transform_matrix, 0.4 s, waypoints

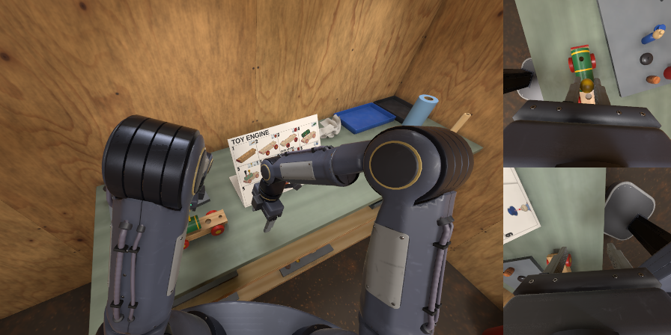R 417 7 150, -9 15 -98, -87 -50 0, 76. L 414 262 172, -9 34 -94, 97 25 0, 24. Base. Camera 53 7 770, 69 6 -72, 9 -100 0
right matrix: 0.491 -0.867 -0.087 0.417 -0.854 -0.499 0.150 0.007 -0.173 0.001 -0.985 0.150; gripper: 0.076
left matrix: -0.237 0.967 -0.091 0.414 0.907 0.254 0.337 0.262 0.349 -0.003 -0.937 0.172; gripper: 0.024
base: 0.000 0.000 0.000

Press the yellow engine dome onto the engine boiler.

right matrix: 0.491 -0.867 -0.087 0.416 -0.854 -0.499 0.149 0.007 -0.172 0.001 -0.985 0.150
left matrix: -0.237 0.967 -0.090 0.414 0.907 0.253 0.337 0.261 0.348 -0.002 -0.937 0.166; gripper: 0.000
